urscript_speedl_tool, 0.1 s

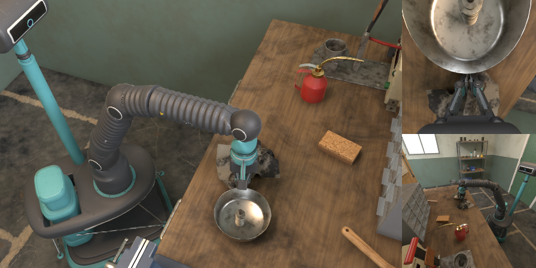R 66 967 570, -1 99 -14, -100 0 7, 2. Camera 1804, -4 78 62, 100 5 0

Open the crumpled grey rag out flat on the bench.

speedl(in_tool([0.000, 0.000, 0.000, 0.00, 0.00, 0.00]), a=5)
rq_move(255)
